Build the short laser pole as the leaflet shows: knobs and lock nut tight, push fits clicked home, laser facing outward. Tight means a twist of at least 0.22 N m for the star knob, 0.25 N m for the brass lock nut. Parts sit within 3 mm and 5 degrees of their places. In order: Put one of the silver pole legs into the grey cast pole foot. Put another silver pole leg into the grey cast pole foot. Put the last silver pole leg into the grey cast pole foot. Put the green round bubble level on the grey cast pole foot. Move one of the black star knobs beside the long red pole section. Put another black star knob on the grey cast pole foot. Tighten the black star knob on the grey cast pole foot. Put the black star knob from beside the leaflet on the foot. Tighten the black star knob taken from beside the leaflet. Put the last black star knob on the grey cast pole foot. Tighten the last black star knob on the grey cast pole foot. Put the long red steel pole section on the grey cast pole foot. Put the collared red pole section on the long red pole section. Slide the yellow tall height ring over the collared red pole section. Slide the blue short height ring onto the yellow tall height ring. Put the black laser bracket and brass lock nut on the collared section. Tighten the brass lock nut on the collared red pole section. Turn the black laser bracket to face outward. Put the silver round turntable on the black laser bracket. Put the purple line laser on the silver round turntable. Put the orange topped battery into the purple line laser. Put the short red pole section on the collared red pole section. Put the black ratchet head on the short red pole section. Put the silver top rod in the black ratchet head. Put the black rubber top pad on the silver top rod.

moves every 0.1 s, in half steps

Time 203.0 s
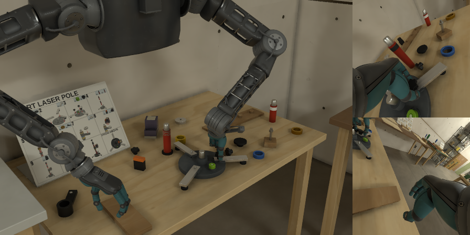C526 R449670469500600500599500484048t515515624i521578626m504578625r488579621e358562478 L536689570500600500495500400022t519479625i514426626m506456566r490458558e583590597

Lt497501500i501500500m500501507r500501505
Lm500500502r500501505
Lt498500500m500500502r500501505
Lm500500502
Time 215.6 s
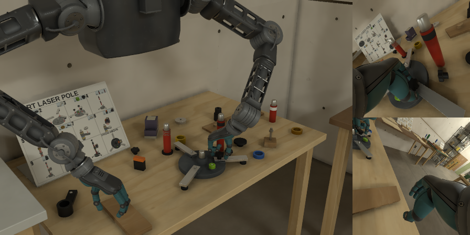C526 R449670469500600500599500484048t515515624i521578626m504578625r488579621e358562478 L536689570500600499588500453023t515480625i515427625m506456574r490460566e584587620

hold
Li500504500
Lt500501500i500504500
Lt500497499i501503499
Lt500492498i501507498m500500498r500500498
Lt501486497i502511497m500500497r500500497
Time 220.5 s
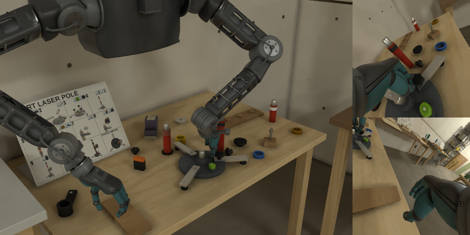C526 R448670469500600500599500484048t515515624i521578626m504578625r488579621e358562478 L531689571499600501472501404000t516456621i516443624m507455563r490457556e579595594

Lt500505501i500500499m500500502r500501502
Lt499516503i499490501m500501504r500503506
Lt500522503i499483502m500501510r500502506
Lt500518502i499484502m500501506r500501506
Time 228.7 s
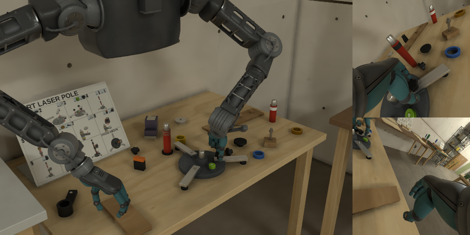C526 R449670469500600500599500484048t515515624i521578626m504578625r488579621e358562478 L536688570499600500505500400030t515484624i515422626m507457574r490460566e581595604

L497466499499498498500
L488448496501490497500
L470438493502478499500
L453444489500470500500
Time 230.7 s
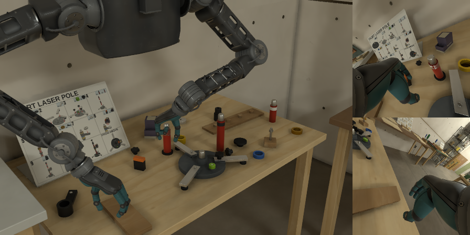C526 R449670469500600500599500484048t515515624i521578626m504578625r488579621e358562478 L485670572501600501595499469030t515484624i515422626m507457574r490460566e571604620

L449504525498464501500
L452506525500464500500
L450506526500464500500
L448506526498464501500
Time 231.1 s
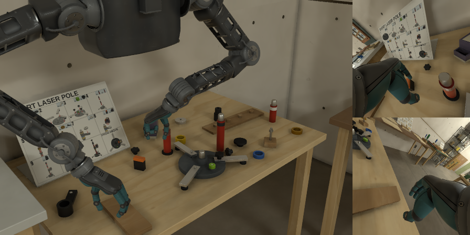C526 R449670469500600500599500484048t515515624i521578626m504578625r488579621e358562478 L474671577501600501600499497030t515484624i515422626m507457574r490460566e565606630

L446506527498462501500
L445510532500462500500
L443518545500464500500
L443532552498466501500
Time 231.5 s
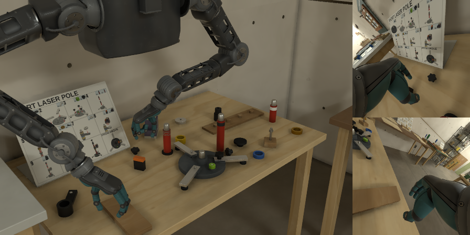C526 R449670469500600500599500484048t515515624i521578626m504578625r488579621e358562478 L462674584500600501597499525030t515484624i515422626m507457574r490460566e555608642

L444552558497470499500
L455558549497476499500
L473550533500486500500
L491536515500494500500
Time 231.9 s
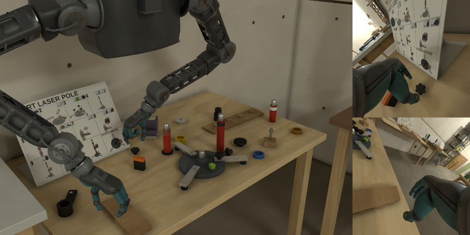C526 R448670469500600500599500484048t515515624i521578626m504578625r488579621e358562478 L452685595500600500591500542030t515484624i515422626m507457574r490460566e544607652

L500518504
hold
L500500500
hold
hold
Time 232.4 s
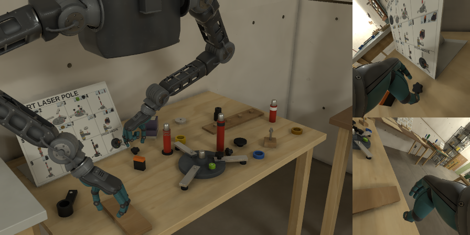C526 R449670469500600500599500484048t515515624i521578626m504578625r488579621e358562478 L452687595500600500590500543030t515484624i515422626m507457574r490460566e544607652

hold
L500506500
L499512498
L498520497
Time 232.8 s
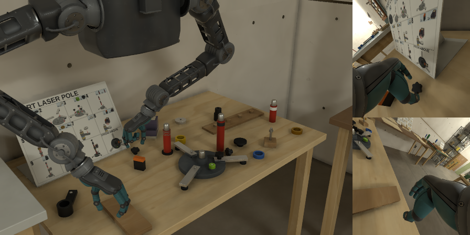C526 R449670469500600500599500484048t515515624i521578626m504578625r488579621e358562478 L452689595500600500591500543030t515484624i515422626m507457574r490460566e543608652

L498524497
L497524499
L498524501
L498518501
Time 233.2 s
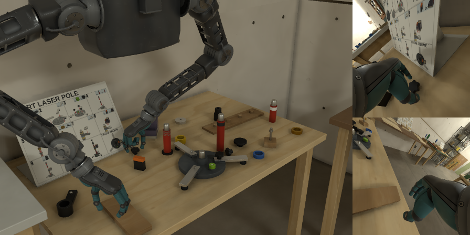C526 R449670469500600500599500484048t515515624i521578626m504578625r488579621e358562478 L452694595500600500590500543030t515484624i515422626m507457574r490460566e542609650

L500512500
L501506502
hold
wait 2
Lt500495500i500505500
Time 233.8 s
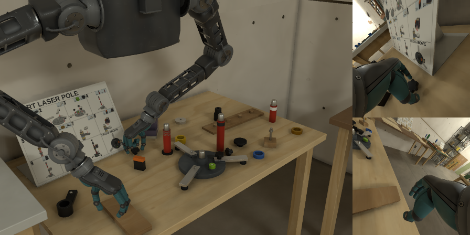C526 R449670469500600500599500484048t515515624i521578626m504578625r488579621e358562478 L452695595500600500591500543030t515484624i515422626m507457574r490460566e542610650

hold
Lt500495500i500505500
Lt500496500i500506500
Lt500496500i500506500
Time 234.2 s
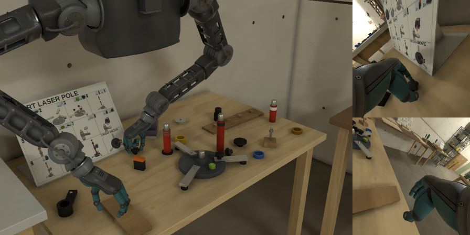C526 R449670469500600500599500484048t515515624i521578626m504578625r488579621e358562478 L452695595500600500591500543021t515479624i515428626m507457574r490460566e542610650

Lt500496500i500506500
Lt499496500i500506500
Lt499500500i500502500
Lt500495499i501507498r500500499
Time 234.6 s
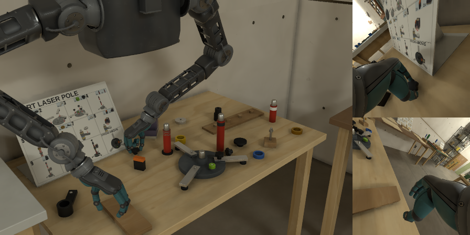C526 R449670469500600500599500484048t515515624i521578626m504578625r488579621e358562478 L452695595500600500591500543017t515477625i515433626m507457574r490460566e542610650

Lt501489497i502511496m500500497r500500497
Lt502485496i502514496
Lm500500497r500500497
Lt501485497m500500497r500500497
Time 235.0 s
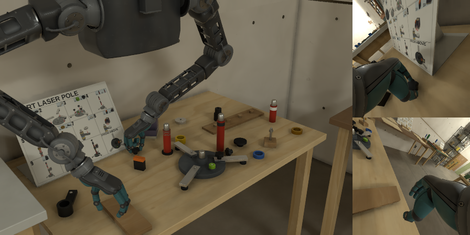C526 R449670469500600500599500484048t515515624i521578626m504578625r488579621e358562478 L452695595500600500591500543015t515475624i515434625m507457571r490460563e542610650

Lt501486497i502514496m500500497
Lm500500497r500500497
L499496498
L501476497m500500497r500499497
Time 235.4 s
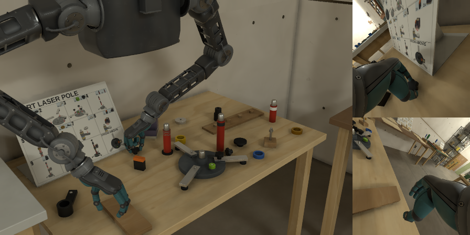C526 R449670469500600500599500484048t515515624i521578626m504578625r488579621e358562478 L452695595500600500591500543015t515475624i515434625m507456567r490460559e542610650

L506454494500502500500
L520436483500510500500m500500497r500499498
L535428466500516500500
L552438447500522500500
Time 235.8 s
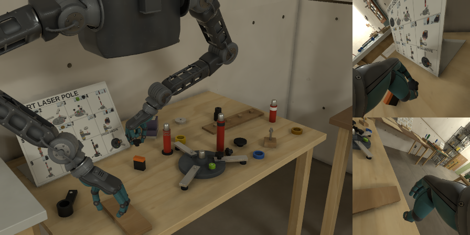C526 R449670469500600500599500484048t515515624i521578626m504578625r488579621e358562478 L456682591500600500593500537015t515475624i515434625m507456564r490459557e548608648

L562452438500528500500m500499499r500498499
L569464441500534500500
L574476449500536500500
L574488463503536501500
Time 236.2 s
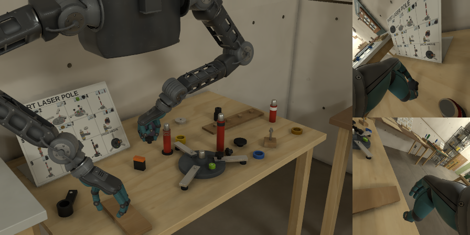C526 R449670469500600500599500484048t515515624i521578626m504578625r488579621e358562478 L471674578500600499599500513016t515475624i515434625m507455563r490457556e563606635

L571496474503538501500
L570500480500538500500
L569500485500536500500
L569500490502536499500
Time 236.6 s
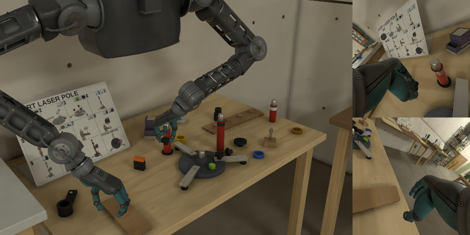C526 R449670469500600500599500484048t515515624i521578626m504578625r488579621e358562478 L486673574500600499599500485016t515475624i515434625m507455563r490457556e573601626

L568500495502536499500
L565500509500536500500
L562504525500538500500
L559512538502538499500
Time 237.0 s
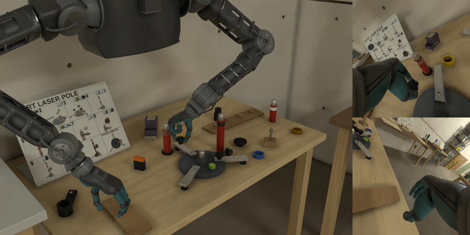C526 R449670469500600500599500484048t515515624i521578626m504578625r488579621e358562478 L501673576500600499591500458016t515475624i515434625m507455563r490457556e579595623

L556522541502534499500
L542532533500526500500
L525534522500516500500
L511522510
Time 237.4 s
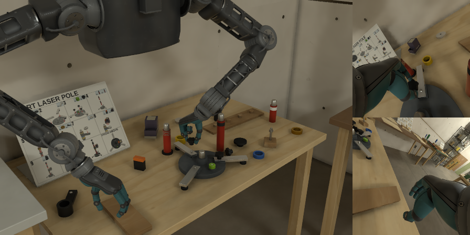C526 R449670469500600500599500484048t515515624i521578626m504578625r488579621e358562478 L510679583500600500581500441016t515475624i515434625m507455563r490457556e580592625

hold
hold
hold
hold
L499510498
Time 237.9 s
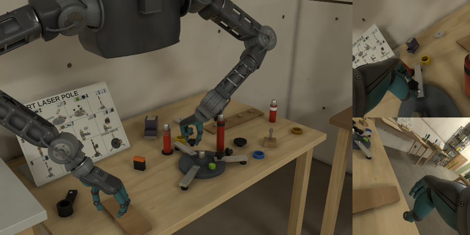C526 R449670469500600500599500484048t515515624i521578626m504578625r488579621e358562478 L510680584500600500580500441016t515475624i515434625m507455563r490457556e580592625

L499518498
L498522501
L497522502
L499514503
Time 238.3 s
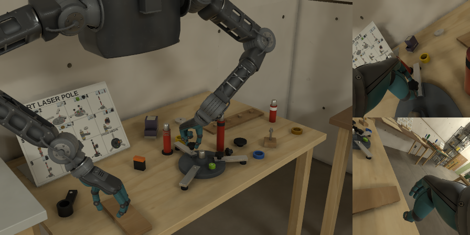C526 R449670469500600500599500484048t515515624i521578626m504578625r488579621e358562478 L510685583500600500580500441016t515475624i515434625m507455563r490457556e579594624

L498504501
L500500500t502486497
hold
hold
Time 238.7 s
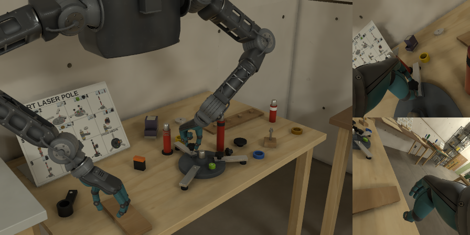C526 R449670469500600500599500484048t515515624i521578626m504578625r488579621e358562478 L510685584500600500580500441016t516475624i515434625m507455563r490457556e579594624

L500502500
hold
L500504500
hold
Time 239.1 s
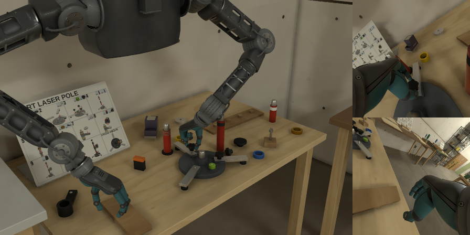C526 R449670469500600500599500484048t515515624i521578626m504578625r488579621e358562478 L510686584500600500580500441016t516475624i515434625m507455563r490457556e579594624

L500502500
L502504499
hold
L500500500
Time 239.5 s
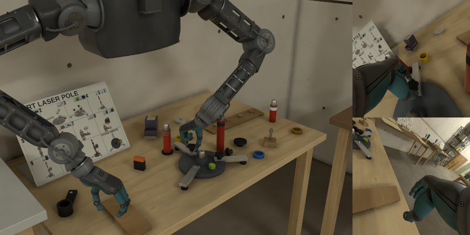C526 R449670469500600500599500484048t515515624i521578626m504578625r488579621e358562478 L510686584500600500580500441015t516475624i516434625m507455563r490457556e579595624

hold
hold
hold
hold
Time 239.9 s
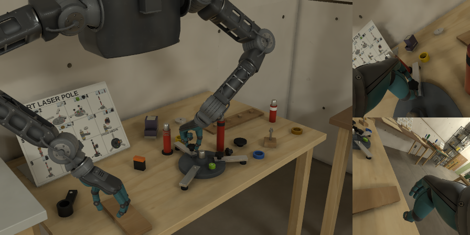C526 R449670469500600500599500484048t515515624i521578626m504578625r488579621e358562478 L510686584500600500580500441016t516475624i516434625m507455563r490457556e579594624

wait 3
L499502498
hold
L500504500
hold
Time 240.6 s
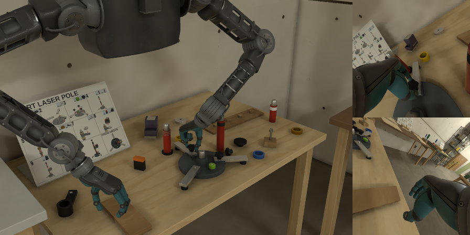C526 R449670469500600500599500484048t515515624i521578626m504578625r488579621e358562478 L510687583500600500580500441016t516475624i515434625m507455563r490457556e578595624

hold
L502502499
L502504499
hold
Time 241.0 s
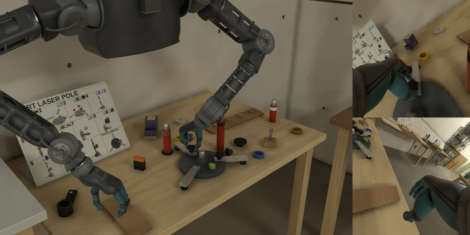C526 R448670469500600500599500484048t515515624i521578626m504578625r488579621e358562478 L510687583500600500580500441015t516475624i515434625m507455563r490457556e578595624

L501502502
L503504501
hold
L503504501
hold
L501502502
L503500501
L504500500
L503500501
L502498499
hold
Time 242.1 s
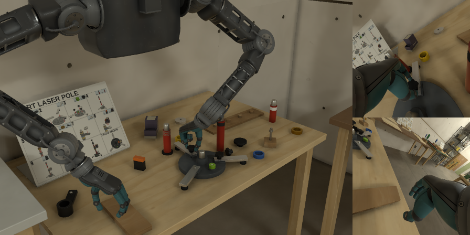C526 R449670469500600500599500484048t515515624i521578626m504578625r488579621e358562478 L510687583500600500580500441015t516475624i515433625m507455563r490457556e578595623

L502502499
L500504500
L500504500
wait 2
L498502501
L498500501
L499500503
L500498504500502500500
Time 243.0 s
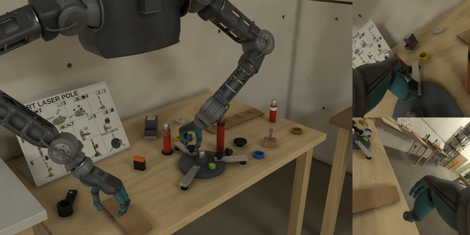C526 R449670469500600500599500484048t515515624i521578626m504578625r488579621e358562478 L510687583500600500580500440015t516475624i515434625m507455563r490457556e578595623

hold
L499502503
hold
L499504503
L499506503
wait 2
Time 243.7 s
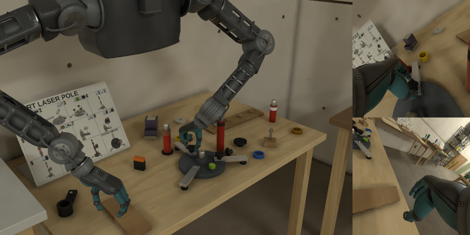C526 R449670469500600500599500484048t515515624i521578626m504578625r488579621e358562478 L510687583500600500580500440015t516475624i515434625m507455563r490457556e578595623

L500504500
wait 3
L501502502
L504500502
L503500501
L502502499
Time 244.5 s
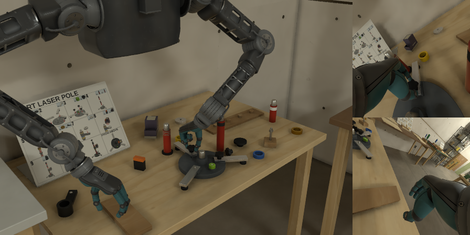C526 R448670469500600500599500484048t515515624i521578626m504578625r488579621e358562478 L510687583500600500580500440015t516475624i515434625m507455563r490457556e578595623

hold
L502504499
hold
L503504501
L506500499
hold
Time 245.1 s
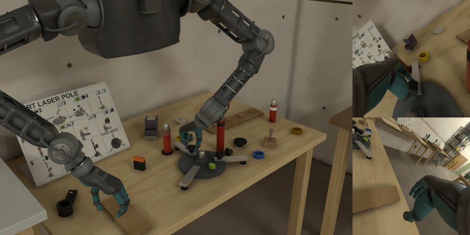C526 R448670469500600500599500484048t515515624i521578626m504578625r488579621e358562478 L510687583500600500580500440015t516475624i515433625m507455563r490457556e578595623

L505500497
L502498496
L503500498
L503502498
L502504499
hold
L503506498
L502504496
L501500494
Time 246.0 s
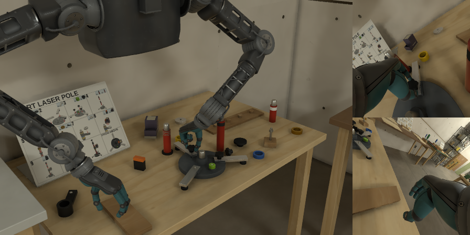C526 R449670469500600500599500484048t515515624i521578626m504578625r488579621e358562478 L510687583500600500580500440015t516474624i515433625m507455563r490457556e578595623

L502500499
L502502499t500487496
L502504499
hold
L502506499
L501504497
L498500497
L499502498
hold
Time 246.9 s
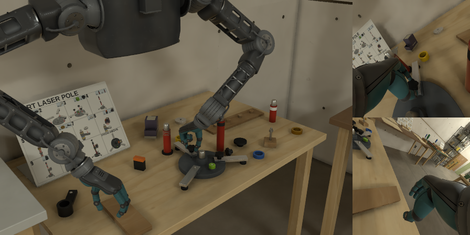C526 R449670469500600500599500484048t515515624i521578626m504578625r488579621e358562478 L510688583500600500580500440015t516475624i515433625m507455563r490457556e578596623

hold
L499504498
hold
L497502499
L497500499
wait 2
L499502498
L499504498
L497504499
hold
L496500500
L498500501
L498502501
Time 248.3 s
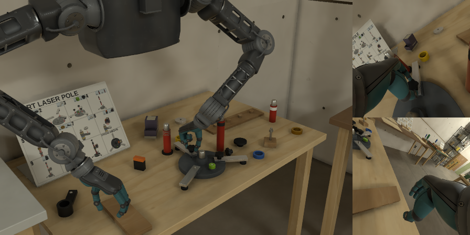C526 R449670469500600500599500484048t515515624i521578626m504578625r488579621e358562478 L509688583500600500580500440016t516475624i516434625m507455563r490457556e578596623

hold
L498504501
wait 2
L499502506
L499500503
L499502503
L499504503
hold
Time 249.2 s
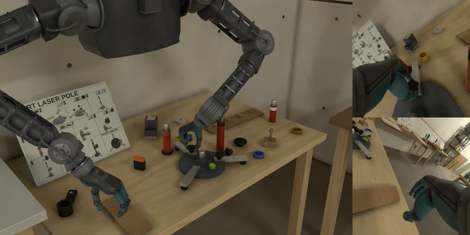C526 R449670469500600500599500484048t515515624i521578626m504578625r488579621e358562478 L509688583500600500580500440016t516476624i515434625m507455563r490457556e578595623

L499504503
L500504504
L501500506
L502502503
hold
L501504502
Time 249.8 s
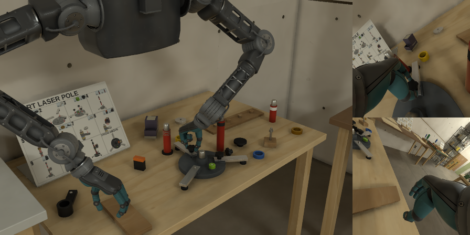C526 R449670469500600500599500484048t515515624i521578626m504578625r488579621e358562478 L510688584500600500580500440016t515476624i515434625m507455563r490457556e578595624

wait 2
L502504503
L505502504
L506500506
L507498503
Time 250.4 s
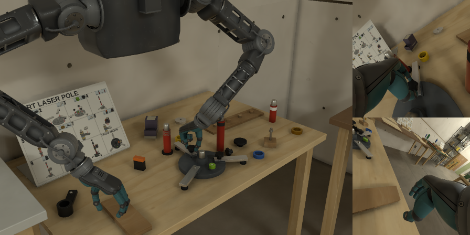C526 R448670469500600500599500484048t515515624i521578626m504578625r488579621e358562478 L510687584500600500580500440016t515476624i515434625m507455563r490457556e578595624

L506498501
L504502500
hold
L503504501
L503506501
L506506501
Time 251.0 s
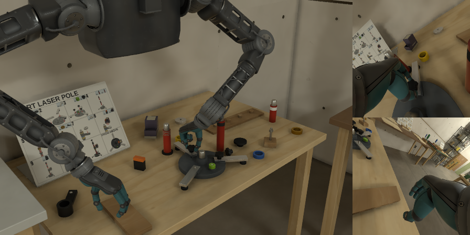C526 R449670469500600500599500484048t515515624i521578626m504578625r488579621e358562478 L510688584500600500580500440016t515475624i515434625m507455563r490457556e578595624

L507504500
L509500499
L504500500
L502504499
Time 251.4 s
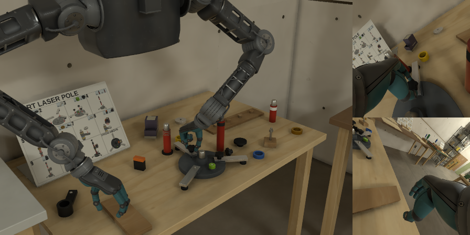C526 R449670469500600500599500484048t515515624i521578626m504578625r488579621e358562478 L510688583500600500580500440015t515475624i515433625m507455563r490457556e578595624

hold
L503504501
Lt503487497
L504504500
L504502495
L507500496
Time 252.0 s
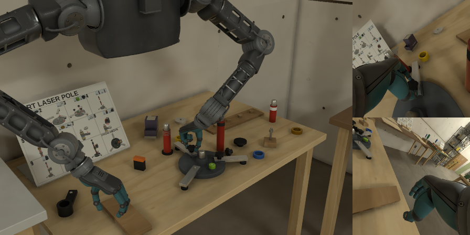C526 R448670469500600500599500484048t515515624i521578626m504578625r488579621e358562478 L510688583500600500580500440015t516475624i515433625m507455563r490457556e578595623

L507500496
L504498495
L502500496
L502502496
L502504496
hold
L502504496
